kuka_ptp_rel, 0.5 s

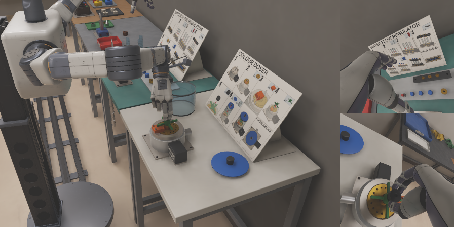R joints 109 39 -118 109 87 -106 163, 484 -264 137, 2 0 -100, -13 -99 0, 21, tips 15 28 124, 23 65 125, 6 64 125, -10 43 56, -22 42 51. L joints 127 57 -92 116 83 -106 83, 478 278 384, 0 0 -100, -86 -52 0, 96, tips 15 12 123, 21 -106 124, 4 -106 125, -13 -107 122, -28 -104 102. Torso joints 714. Base. Camera 289 -1259 809, 17 82 -55, 98 -21 0

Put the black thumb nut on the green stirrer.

R: PTP_REL {A1 0.49, A2 -0.53, A3 -0.65, A4 -0.64, A5 1.37, A6 0.30, A7 1.50}
R: GRIP(6.4)
R: SET_thumb({thumb_x -0.4, thumb_y -3.5, thumb_z 1.5})
R: SET_index({index_x 0.5, index_y 1.6, index_z 0.7})
R: SET_middle({middle_x -0.1, middle_y 1.3, middle_z 1.1})
L: PTP_REL {A1 0.00, A2 0.17, A3 0.00, A4 0.06, A5 -0.02, A6 0.04, A7 -0.08}
